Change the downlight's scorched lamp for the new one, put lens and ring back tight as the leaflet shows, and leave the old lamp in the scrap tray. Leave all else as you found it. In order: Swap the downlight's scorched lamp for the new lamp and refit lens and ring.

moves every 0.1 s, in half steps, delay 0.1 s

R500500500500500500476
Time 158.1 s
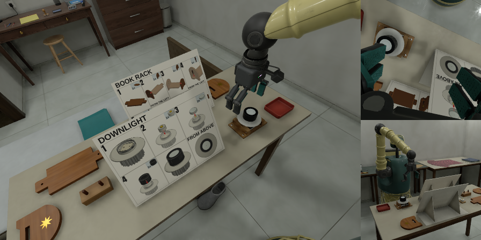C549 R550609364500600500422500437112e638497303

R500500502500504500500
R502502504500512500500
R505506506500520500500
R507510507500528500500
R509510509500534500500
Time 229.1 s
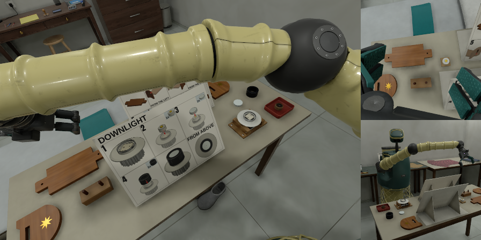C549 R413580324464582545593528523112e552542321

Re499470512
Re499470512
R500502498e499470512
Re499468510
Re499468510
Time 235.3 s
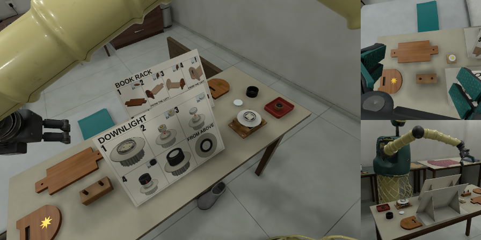C549 R409580316462582543592529527112e535502343

R535498573500510500500e534494543 B500500524
R535498573500510500500 B500500525
R534502571500510500500e532496541 B500500526
R534500569502510498500 B500500525
R535500573502512498500e532496543 B500500525
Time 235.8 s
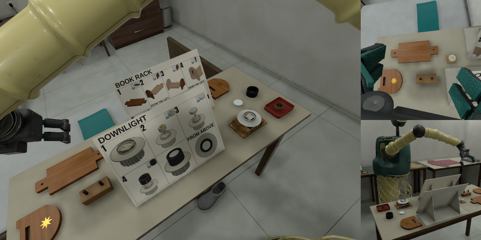C549 R409580316461582543592529527112e533500346

R535498575500512500500 B500500525
R535500575500510500500e536496545 B500500525
R535500573500510500500 B500500525
R534500571500510500500e536498543 B500500525
R534498571500510498500 B500500524
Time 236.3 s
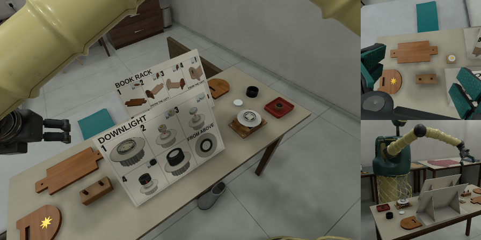C549 R409580316462582543592529526112e530499350

R535498573500510498500e536498541 B500500524
R534498571500510500500 B500500524
R534500569500510500500e536500541 B500500523
R532498569500510500500 B500500522
R532500569502510500500e534500541 B500500522
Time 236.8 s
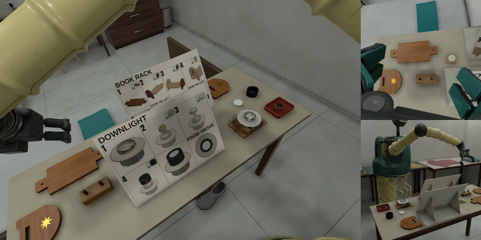C549 R410580317462582543592529526112e529498354

R532500567502510500500 B500500522
R532500563500510498500 B500500522
R529500562500510498500e533502537 B500500522
R529498562500508500500 B500500521
R530500564500508500500 B500500519
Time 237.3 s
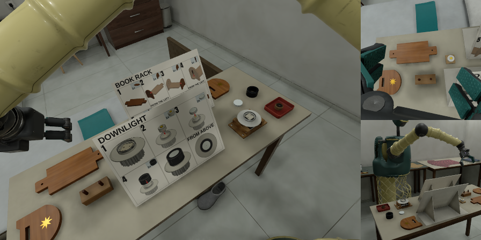C549 R410580317462582543592529526112e527498357

R529498562500510500500e533504537 B500500519
R529500558500510500500 B500500519
R527500554502508500500 B500500518
R525498554502508498500e529504532 B500500517
R527498552500508498500 B500500516
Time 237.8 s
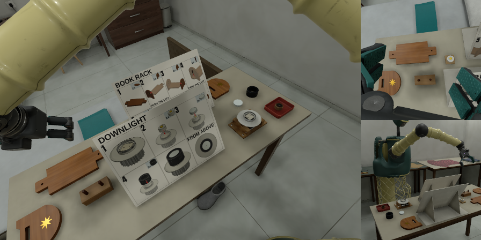C549 R410580319462582544592529525112e526499360

R524500550500506500500 B500500515
R522500546500506500500 B500500515
R522498544500506500500e525506528 B500500514
R522498540500506500500 B500500513
R522500540500506500500 B500500512
